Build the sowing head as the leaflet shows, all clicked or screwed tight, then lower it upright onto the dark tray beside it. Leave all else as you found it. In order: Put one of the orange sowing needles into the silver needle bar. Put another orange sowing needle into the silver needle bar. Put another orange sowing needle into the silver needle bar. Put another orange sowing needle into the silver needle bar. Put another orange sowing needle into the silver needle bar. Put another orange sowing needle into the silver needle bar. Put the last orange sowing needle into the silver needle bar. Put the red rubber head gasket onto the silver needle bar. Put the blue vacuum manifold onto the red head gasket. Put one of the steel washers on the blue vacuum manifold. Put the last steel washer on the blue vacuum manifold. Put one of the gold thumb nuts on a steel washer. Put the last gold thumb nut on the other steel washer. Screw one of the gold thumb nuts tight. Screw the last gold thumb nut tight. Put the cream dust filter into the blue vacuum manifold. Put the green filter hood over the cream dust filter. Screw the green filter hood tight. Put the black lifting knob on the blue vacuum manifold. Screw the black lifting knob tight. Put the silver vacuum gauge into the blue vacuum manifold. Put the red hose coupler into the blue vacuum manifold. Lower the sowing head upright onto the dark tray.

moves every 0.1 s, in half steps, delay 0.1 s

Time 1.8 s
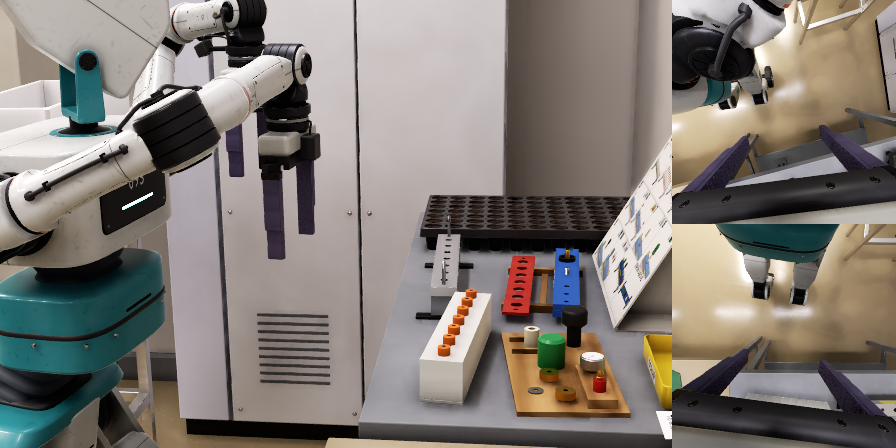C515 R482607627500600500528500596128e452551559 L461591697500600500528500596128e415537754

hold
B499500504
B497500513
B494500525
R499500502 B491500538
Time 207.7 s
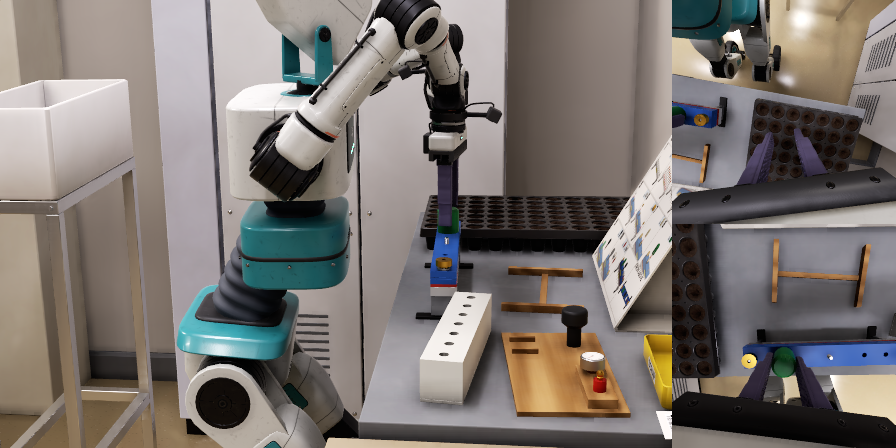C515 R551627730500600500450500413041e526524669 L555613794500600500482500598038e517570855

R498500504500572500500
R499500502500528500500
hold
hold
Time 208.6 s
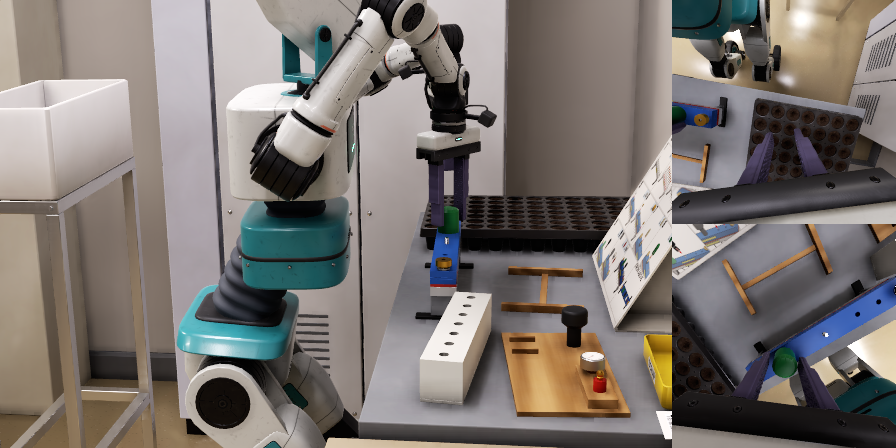C515 R551627731500600500426500433052e523521672 L555613794500600500482500598038e517570855

R498484499
R500466500
R503440495500496500500
R505422485500490500500
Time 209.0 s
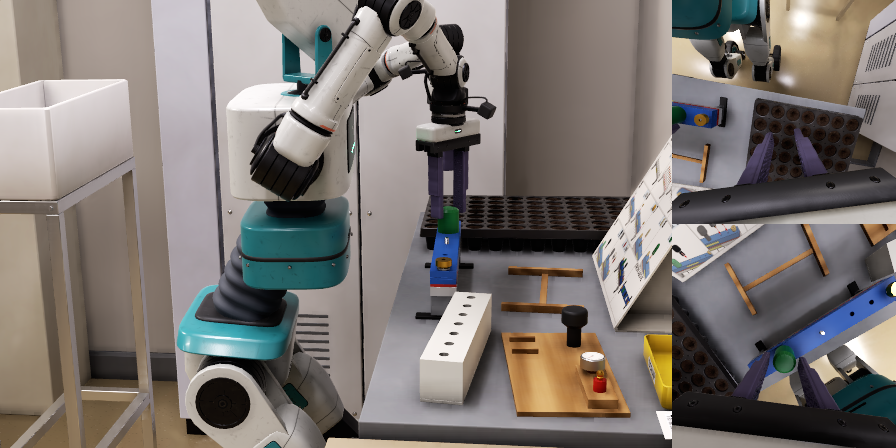C515 R551619730500600500426501433052e521520669 L555613794500600500482500598038e517570855

R513438462500474500500
R526468435500456500500
R537500409499438502500
R542520394497426501500
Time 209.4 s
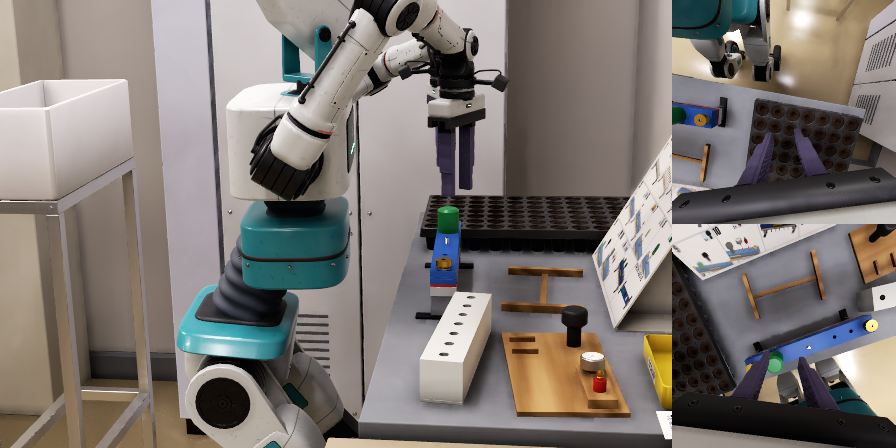C515 R556611717500600501451501413052e522521653 L555613794500600500482500598038e517570855

R543528387498422499500e517542403
R545526388500422500500e508546403
R544526385498420499500e504552408
R544528385498420499500e498556414
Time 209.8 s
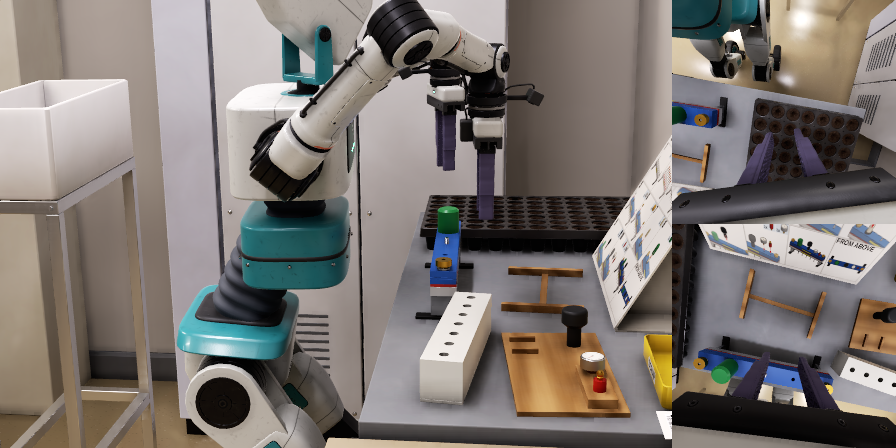C515 R566616692500600500509500400052e524532631 L555613794500600500482500598038e517570855

R546528386498422499500e493558420
R546526386498422499500e488556429
R546526386498420499500e486554439
R546526386498420499500e486550448
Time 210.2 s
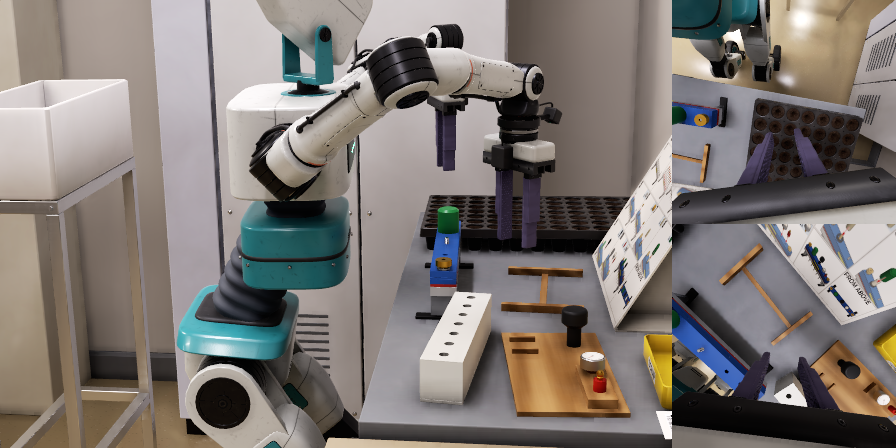C515 R576622667500600500564500423052e522545615 L555613794500600500482500598038e517570855

R546526386498420499500e486546457
R545526388498422499500e488542465
R543524396498426499500e493538474
R538520410499434497500e496530482
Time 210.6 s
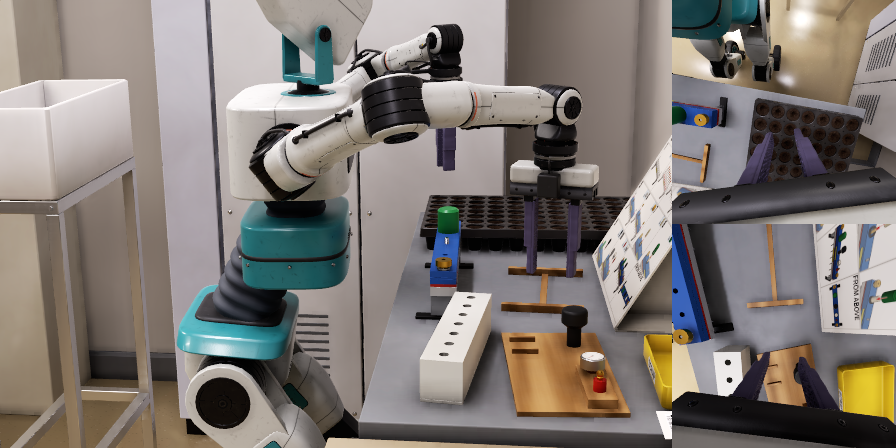C515 R586628642500600500596500471052e520555607 L555613794500600500482500598038e517570855

R528514436498452499500
R516508459498472499500
R509502482498486499500
hold
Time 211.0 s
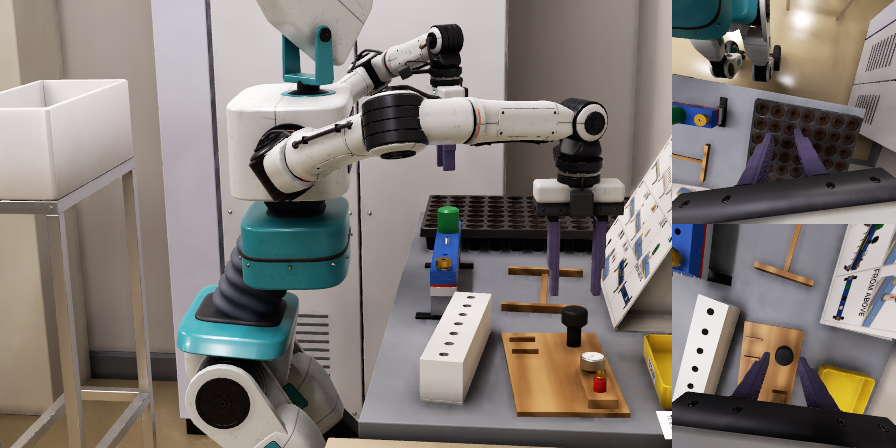C515 R590631632500600500600500496052e519558605 L555613794500600500482500598038e517570855

hold
hold
hold
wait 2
R500512500
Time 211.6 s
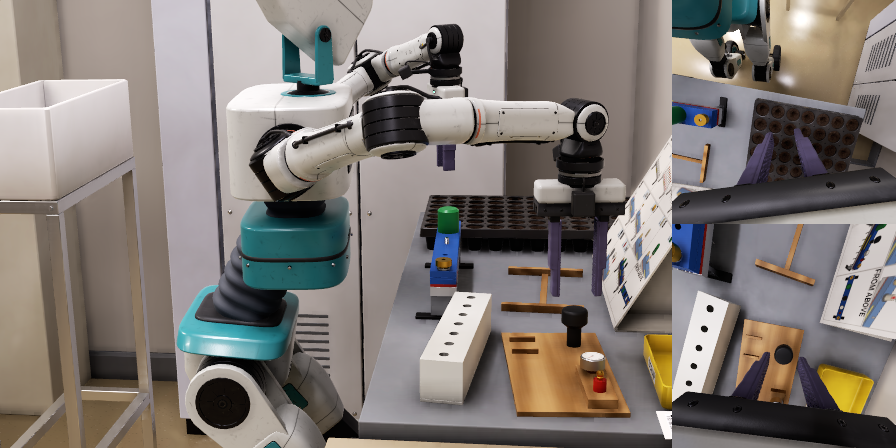C515 R590631632500600499600500496052e520558605 L555613794500600500482500598038e517570854

R500526500
R500542500502500501500
R500550500
R500542500
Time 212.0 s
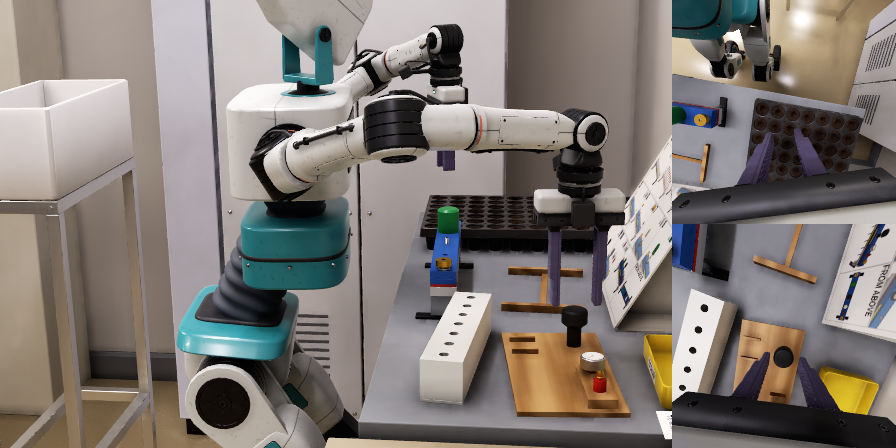C515 R590637632500600500600500496052e521561605 L555613794500600500482500598038e517570854

R500526500
R500510500
hold
R500500500
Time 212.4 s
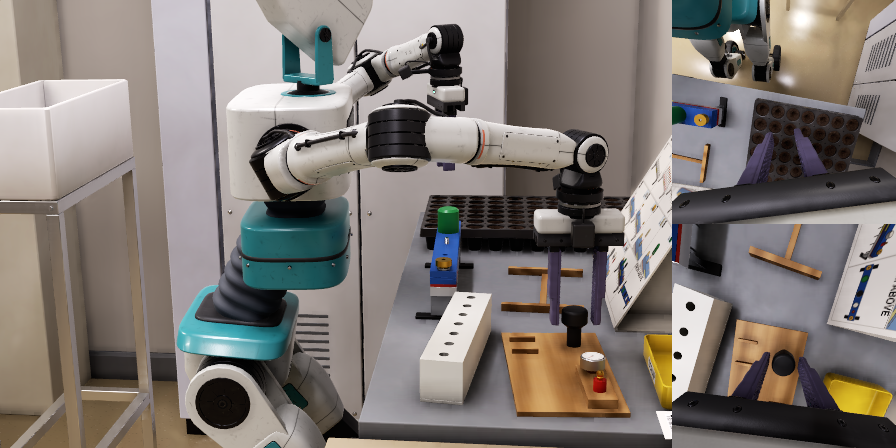C515 R590642632500600500600500496052e521563605 L555613794500600500482500598038e517570854

R500500500501500498460
R500500500500500500460
R500500500500500500460
hold
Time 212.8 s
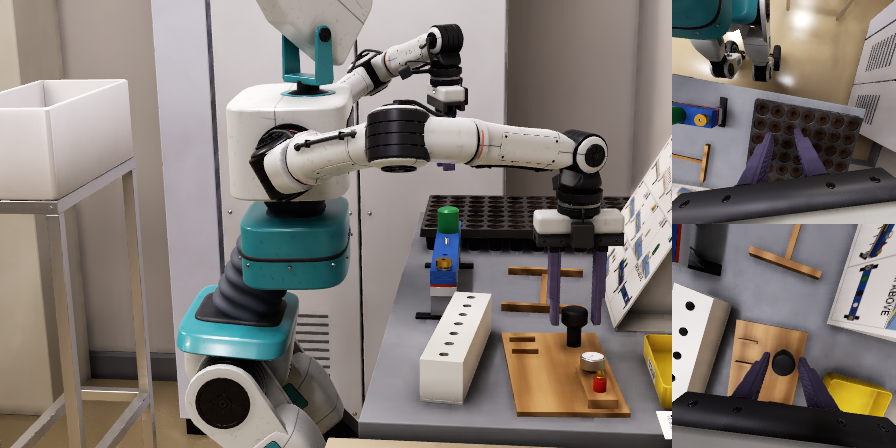C515 R590642632500600500600500496040e521563604 L555613794500600500482500598038e517570854

R500500500500500500461
hold
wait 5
R500482500
R499460502
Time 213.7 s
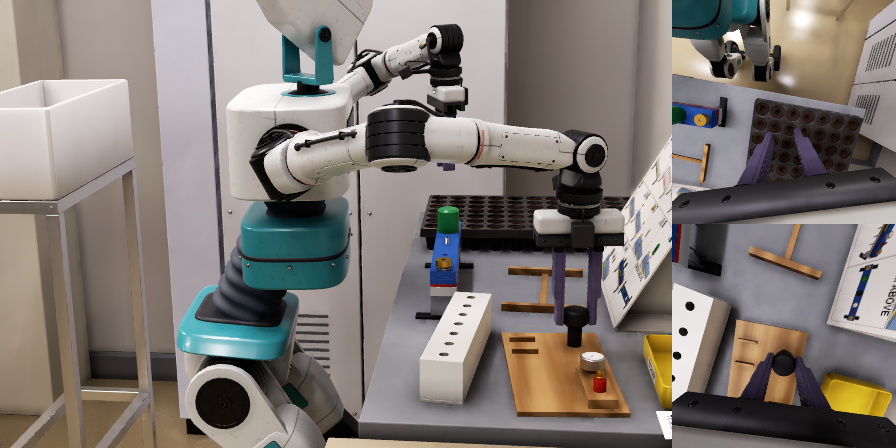C515 R590642632500600500600500496038e521562604 L555613794500600500482500598038e517570855

R496430507500494500500e491470504
R489414517500482500500e489462508
R474426547500458500500
R459452578500432500500
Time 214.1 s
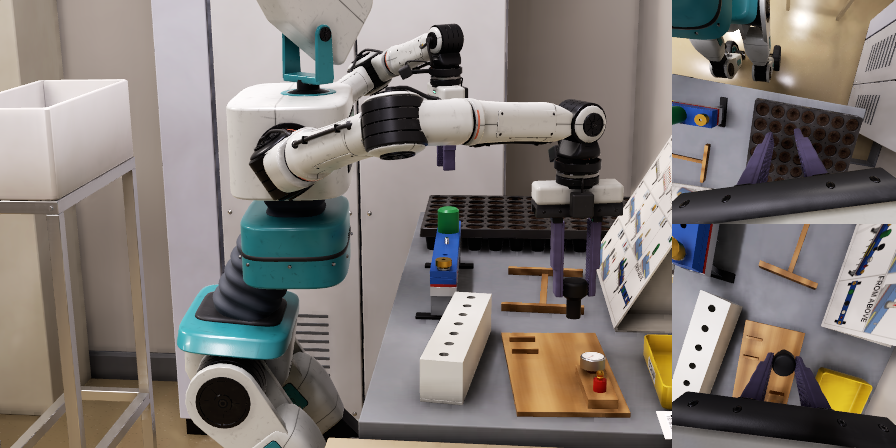C515 R588627635501600501600499507038e518556605 L555614794500600500482500598038e517570855

R445472600499414502500
R438482610499404502500
R438488615500398500500e514480521
R437490616502398501500
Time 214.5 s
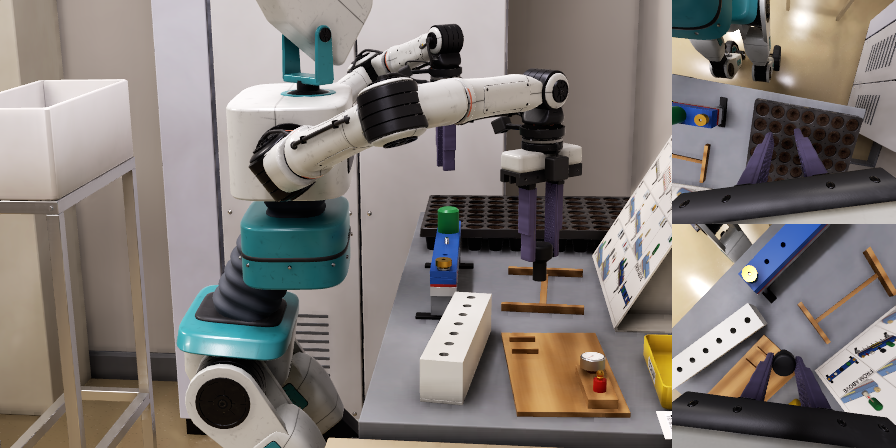C515 R576621658501600499574500568038e520552608 L555613794500600500482500598038e517570854

R437490616502398501500
R437490616501398503500
R437490616501398503500e542480555
R438490615502400501500e542478563
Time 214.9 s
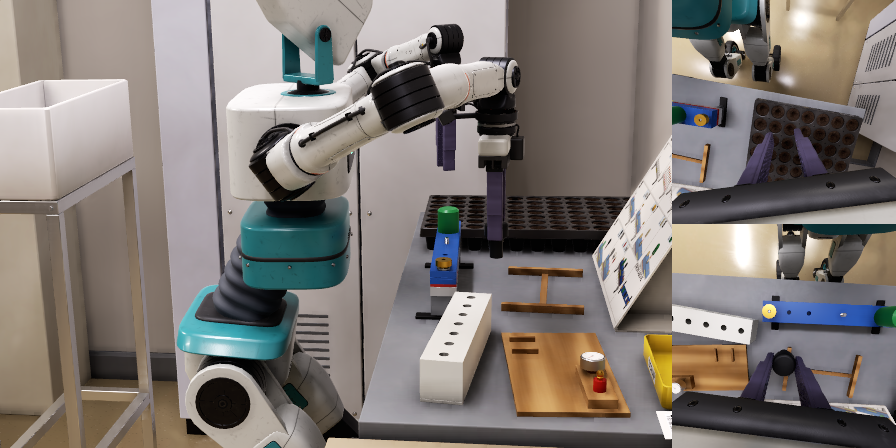C515 R562618683500600499504501600038e528548618 L555613794500600500482500598038e517570854

R441490609502406501500e543484566
R447490597502416501500e540490567
R462494571502438501500e530496551
R478496545502462501500e520500532
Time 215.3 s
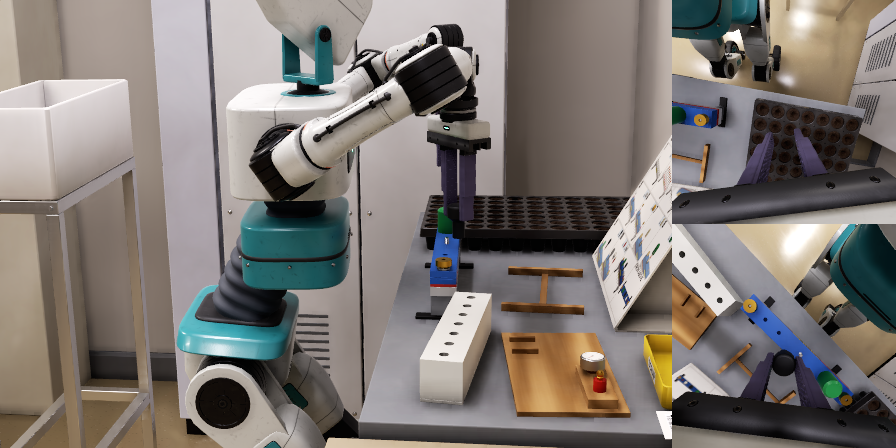C515 R550616705501600499441501581038e536545632 L555613794500600500482500598038e517569854

R489498521502482501500e508500515
hold
hold
hold
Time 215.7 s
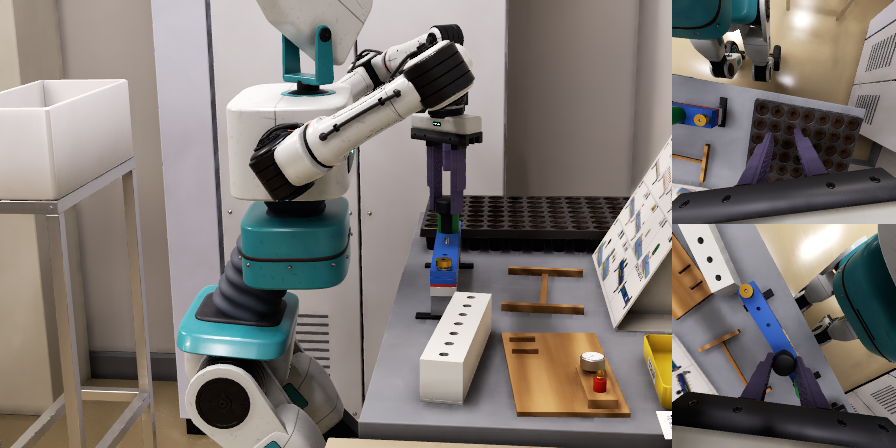C515 R548616709501600500431501573038e537545634 L555613794500600500482500598038e517570855

hold
hold
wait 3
R500508500
R500514500499500502500
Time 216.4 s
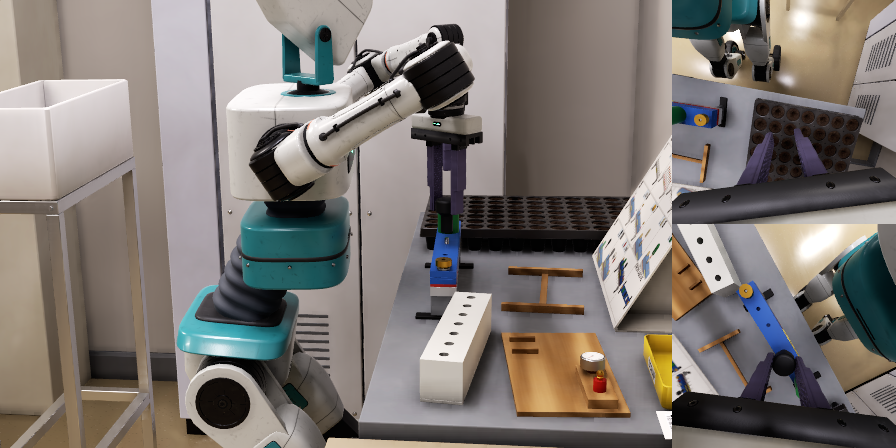C515 R548616709501600500431500573038e537546634 L555613794500600500482500598038e517570855

R500518500
R502518501
R500516500
R500512500
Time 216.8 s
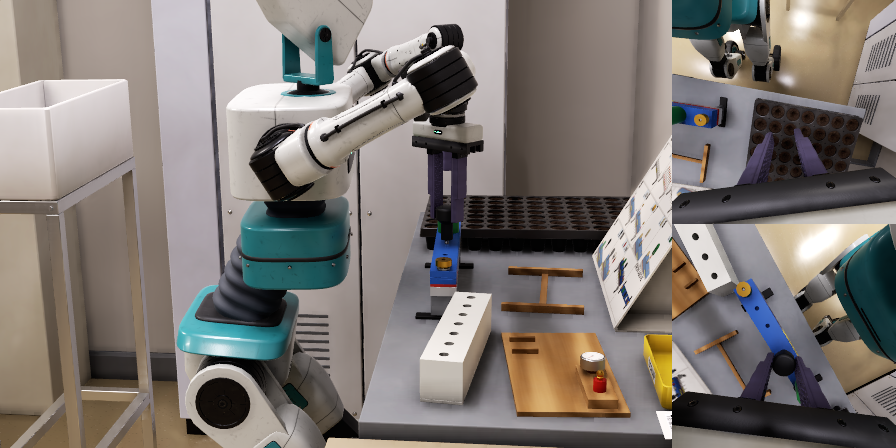C515 R548620709500600500431500573038e539547635 L555613794500600500482500598038e517570855

R500508500
hold
R500502500502500501500
hold
R500502500502508501500
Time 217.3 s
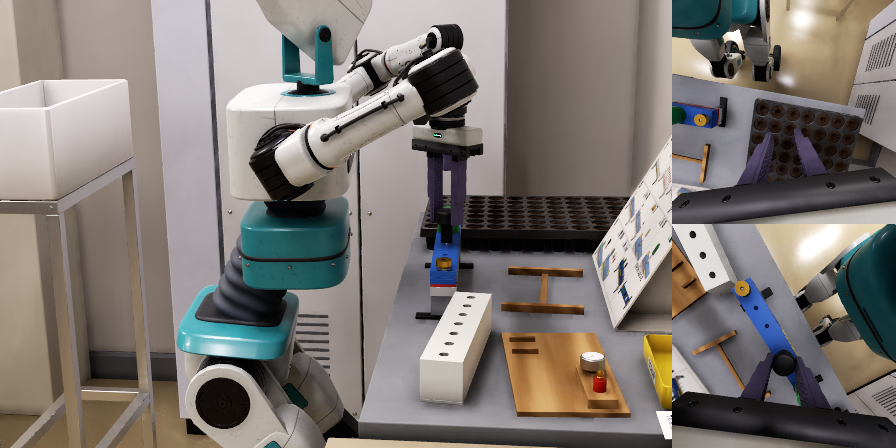C515 R548621709500600500431500573038e539548635 L555613794500600500482500598038e517570855

R500504500502550501500e491484500
R500504500500594500500
R500504500500612500500
R500504500500616500500e479466507
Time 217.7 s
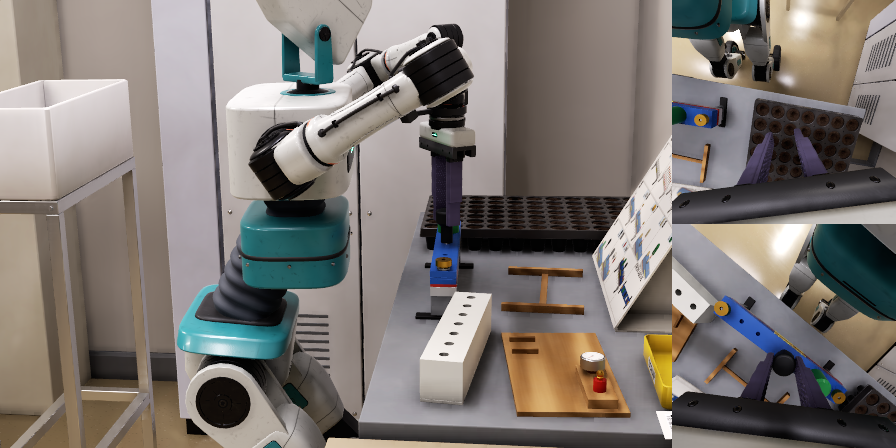C515 R548621709500600500483500598038e536543635 L555613794500600500482500598038e517569855

R500504500500618500500
R500504500500618500500e476462513
R500504500500618500500
R500504500500618500500e473462518
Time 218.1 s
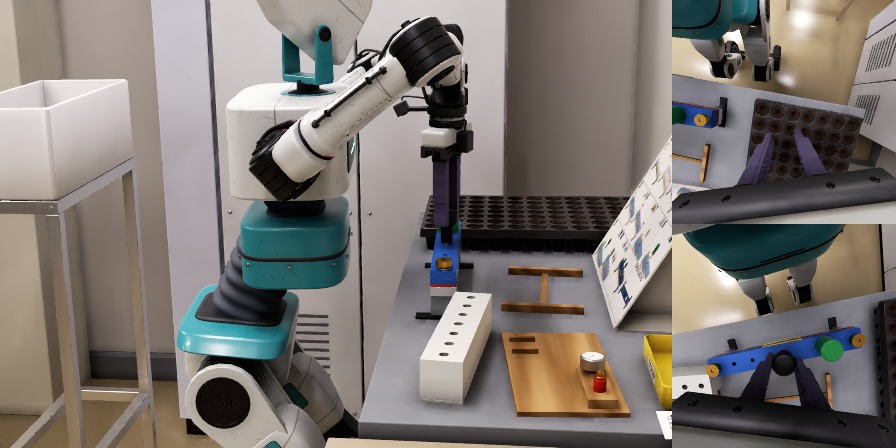C515 R548621709500600500565500576038e531535638 L555613794500600500482500598038e517569855

R500504500500618500500
R500504500500618500500e468460524
R500504500499618502500
R500504500499618502500e466460532
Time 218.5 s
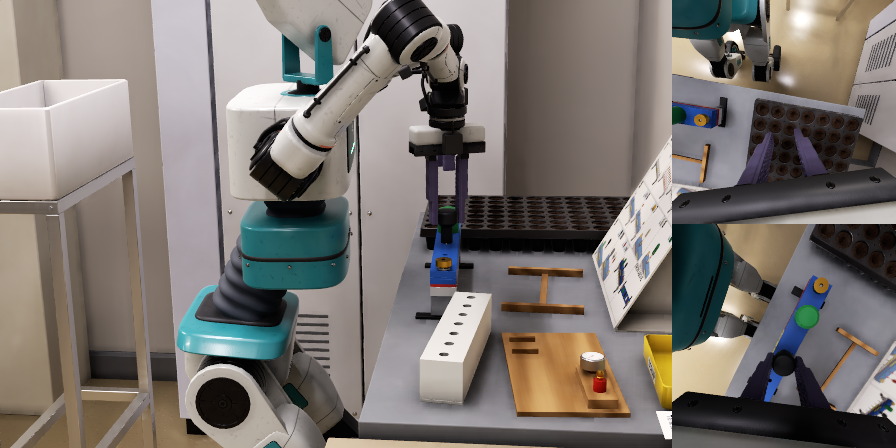C515 R548621709500600500600500497038e524527642 L555613794500600500482500598038e517570855

R500504500499618502500
R500504500499618502500e471472530
R500504500499618502500e488488514
R500502500499618502500e500498504
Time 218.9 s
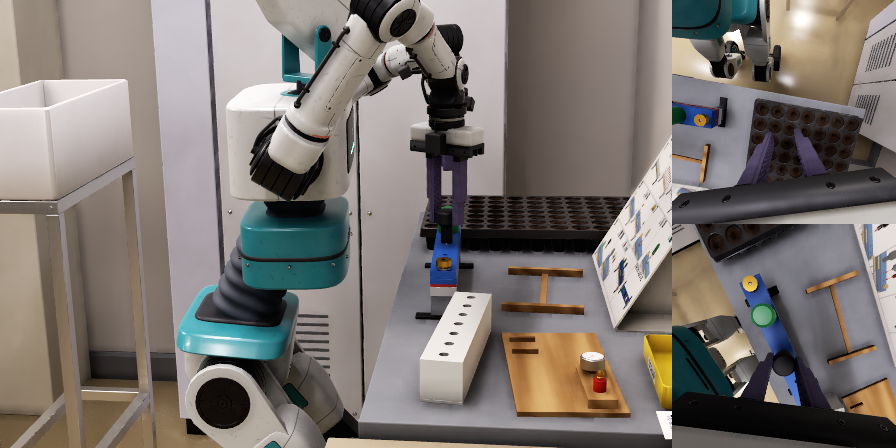C515 R548621709500600500560500420038e518520648 L555613794500600500482500598038e517570855

R500502500499618502500e504502500
R500502500500618500500e502502501
R500502500500618500500e498498504
R500502500500618500500e499500502
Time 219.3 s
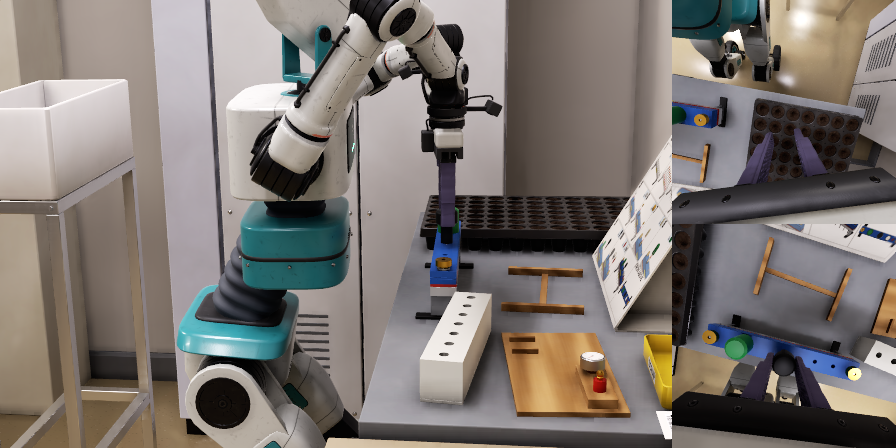C515 R548621709500600500476500403038e518520648 L555613794500600500482500598038e517570855

R500500500500616500500e499500502
R500500500500608500511e500500500
R500500500500568500500
hold
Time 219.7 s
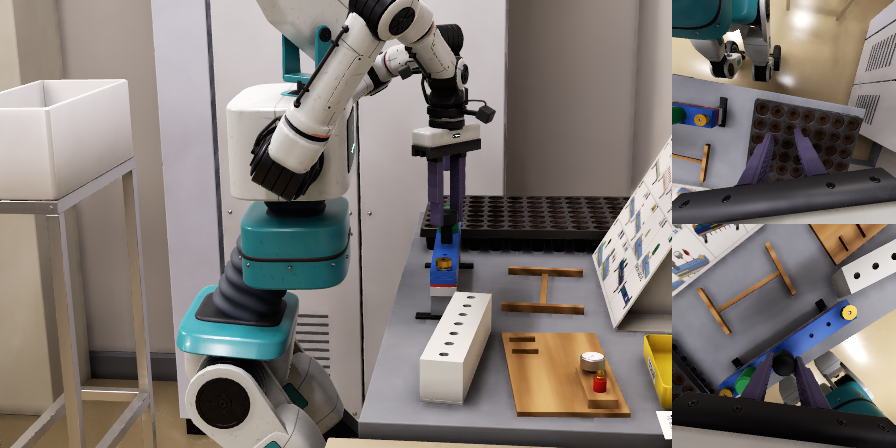C515 R548621709500600500417500444045e518520648 L555613794500600500482500598038e517570855

R500500500500504500500
R500500500500492500500
R500500500500450500500
R500500500500406500500
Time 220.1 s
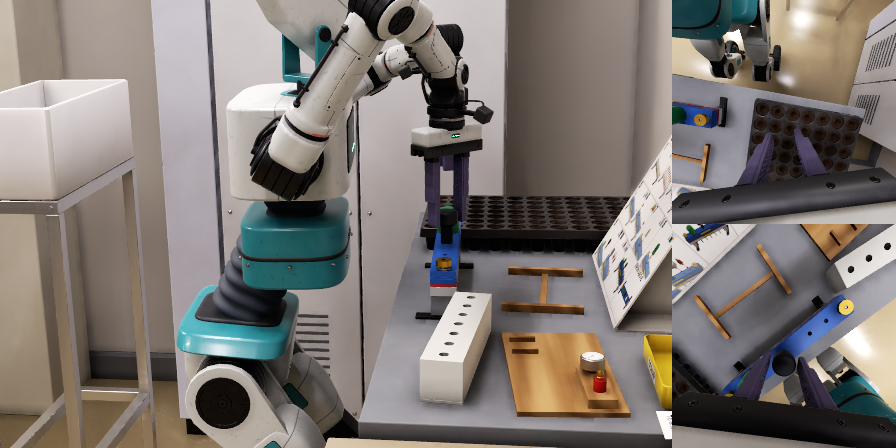C515 R548621709500600500426500433049e519521647 L555613794500600500482500598038e517570855

R500502500500388500500
R500502500500384500500
R500500500500384500500
R500500500500384500500
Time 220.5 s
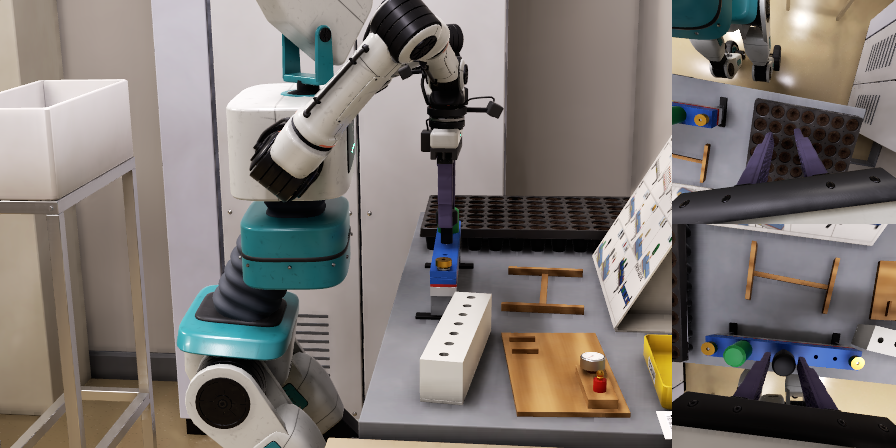C515 R548621709500600500504500400049e528530640 L555613794500600500482500598038e517570855

R500500500500384500500e527536482
R500500500502384501500
R500500500502384501500
R502502501500384500500e522534491
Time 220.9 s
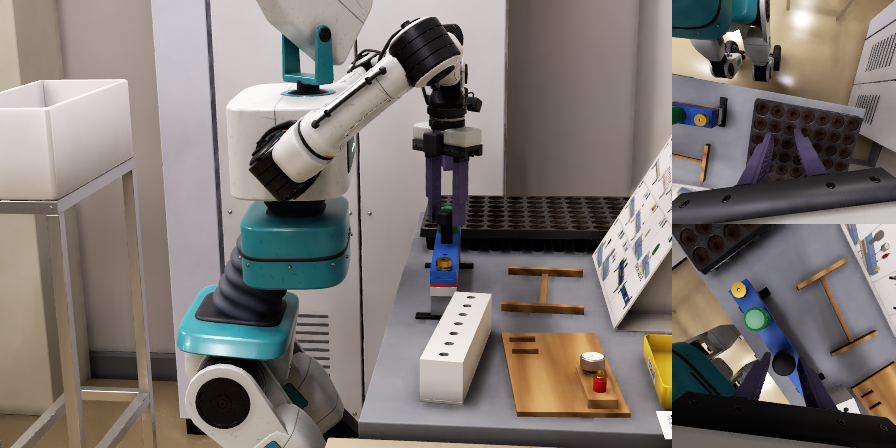C515 R548621709500600500580500440049e534539636 L555613794500600500482500598038e517570855

R500500500500384500500
R499500502500384500500
R500502500500384500500e519532494
R500502500500384500500
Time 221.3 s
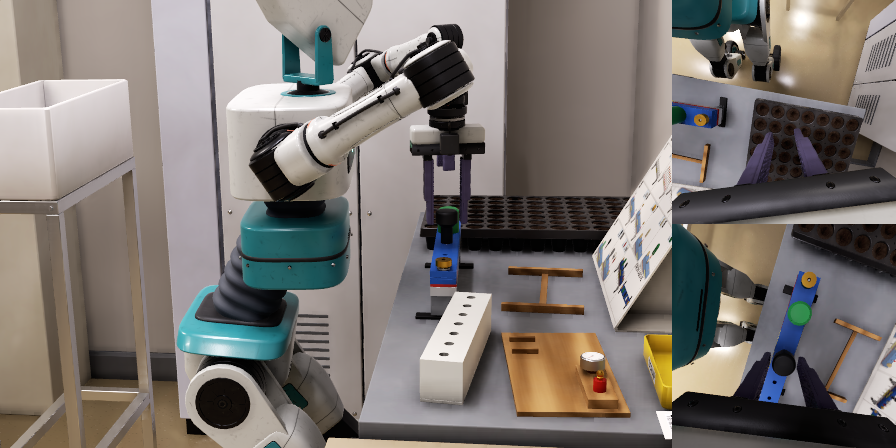C515 R548621709500600500597500525049e538547635 L555613794500600500482500598038e517570855

R500500500500384500500
R501500498500384500500e513530496
R501500498500384500500
R500500500500384500500
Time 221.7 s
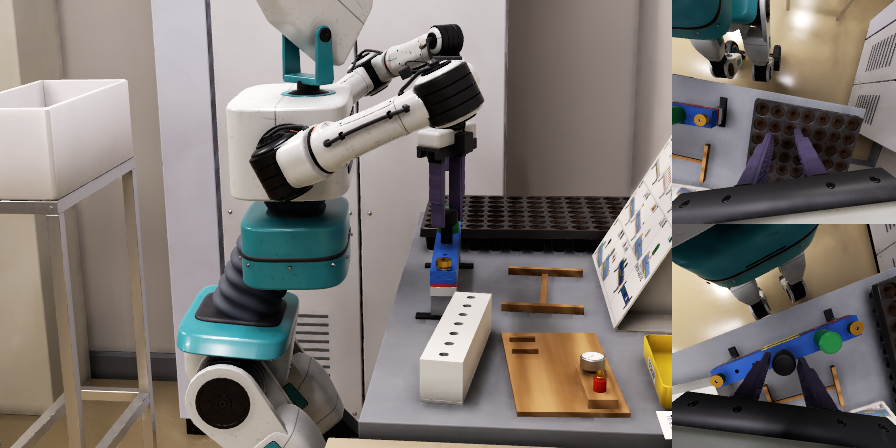C515 R548621709500600500542500591049e541554634 L555613794500600500482500598038e517570854

R500500500500384500500e513528500
R500500500500384500500
R499500502500384500500e511524501
R500502500500392500460
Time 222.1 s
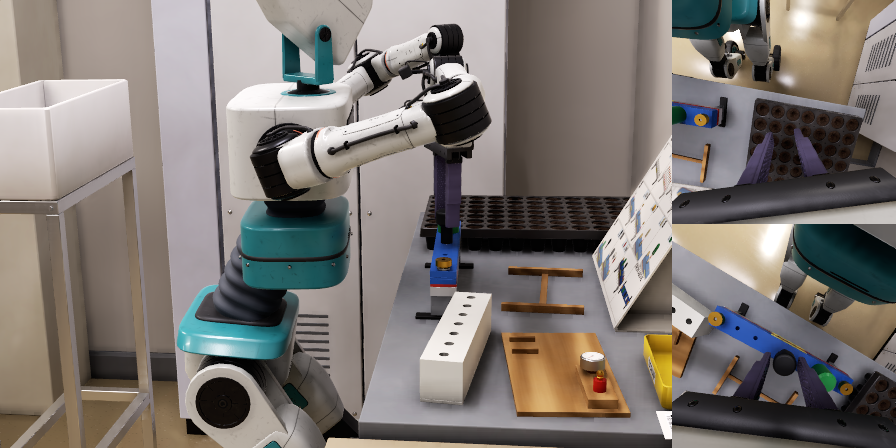C515 R548621709500600501456499590049e544560634 L555613794500600500482500598038e517570855

R500500500500432500460
R500500500500476500460
R500500500
R500500500500500500460
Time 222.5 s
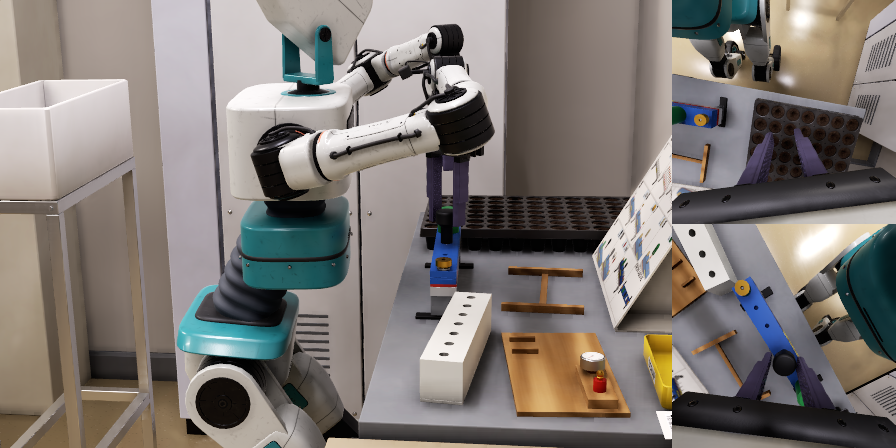C515 R548621709500600500431499573039e545562634 L555613794500600500482500598038e517570855

R501500498500500500490
R500500500498502499490
R500500500498502499490
R501500498500500500500
hold
